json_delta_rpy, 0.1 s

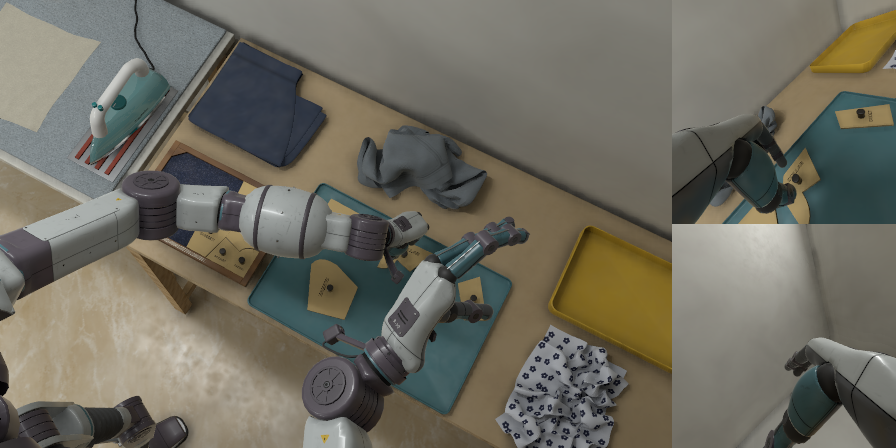R 722 -221 1575, 94 -15 -31, 34 39 85, 119, tips 21 -14 152, 30 130 154, 6 130 154. L 832 42 868, -2 0 -100, -99 -17 2, 16, tips 21 -33 153, 23 -83 155, 9 -55 93. Camera 395 -351 2489, 19 30 -93, 86 -52 1

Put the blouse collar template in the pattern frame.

{"left": {"position": {"x": 0.0, "y": 0.1, "z": -4.4}}}
